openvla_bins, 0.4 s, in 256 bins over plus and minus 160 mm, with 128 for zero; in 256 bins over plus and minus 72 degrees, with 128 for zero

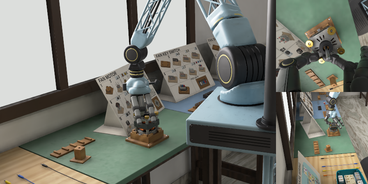R 3 102 1787, 5 96 28, 27 25 -93, 8, tips 0 -20 156, 30 120 160, 0 11 157, -30 119 162. Base. Camera 1524, -6 -96 -29

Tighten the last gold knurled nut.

129 127 129 128 116 124 42 128 128 128 128 128 128 128 130 128 128 129 127 128 128 128
